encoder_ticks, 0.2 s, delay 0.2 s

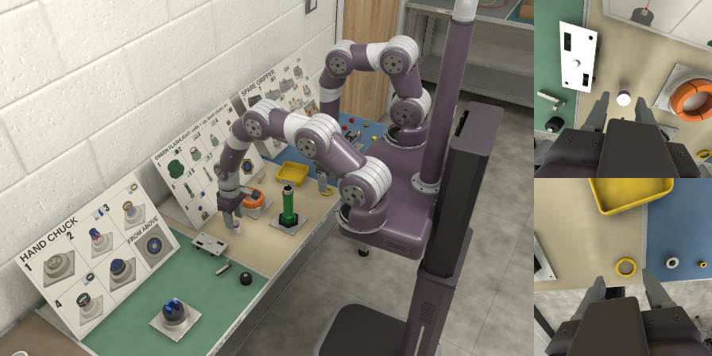R joints -2 19 71 89 -11 2 13, 308 -182 54, -1 -1 -100, 0 -100 1, 67. L joints -7 57 22 74 1 27 6, 507 135 64, -1 -1 -100, 0 -100 1, 48. Torso joints 812. Base. Camera -197 1077 1221, 39 -66 -64, -88 -48 -5
2027,2264,2857,3060,1923,2066,2196,67,1972,2698,2302,2884,2059,2359,2116,48,812,0,0,2048

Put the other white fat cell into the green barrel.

2027,2263,2858,3060,1922,2066,2196,67,1969,2719,2306,2872,2059,2345,2118,48,812,0,0,2048
